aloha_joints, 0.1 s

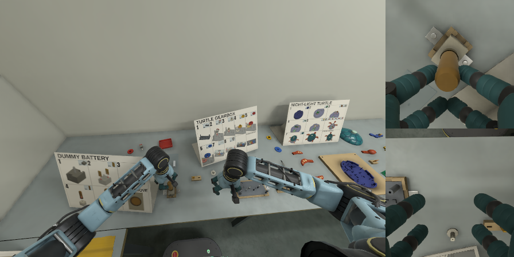R joints 31 50 -61 126 50 -93 -25, 332 -163 147, 0 0 -100, 0 100 0, 48, tips 19 -32 131, 19 32 131, -19 32 131, -19 -32 131. L joints 21 22 -46 102 32 -100 -1, 398 101 104, 0 -1 -100, -66 76 -1, 17, tips 19 14 131, 19 -18 131, -19 -9 128, -19 4 128. Torso joints 840. Base. Camera 133 -7 742, 70 -5 -72, -8 -100 0
[0.375, 0.385, -0.806, 1.787, 0.551, -1.752, -0.012, 0.15, 0.019, 0.014, 0.131, 0.019, -0.018, 0.131, -0.019, -0.009, 0.128, -0.019, 0.004, 0.128, 0.545, 0.874, -1.072, 2.199, 0.880, -1.628, -0.433, 0.43, 0.019, -0.032, 0.131, 0.019, 0.032, 0.131, -0.019, 0.032, 0.131, -0.019, -0.032, 0.131, 0.840, 0.000, 0.000, 0.000]

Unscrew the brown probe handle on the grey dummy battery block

[0.247, 0.315, -0.684, 1.838, 0.406, -1.809, 0.503, 0.01, 0.019, 0.007, 0.128, 0.019, -0.005, 0.126, -0.019, -0.007, 0.127, -0.019, 0.002, 0.127, 0.546, 0.874, -1.071, 2.198, 0.880, -1.628, -0.433, 0.43, 0.019, -0.033, 0.130, 0.019, 0.032, 0.131, -0.019, 0.032, 0.131, -0.019, -0.032, 0.131, 0.840, 0.000, 0.000, 0.000]
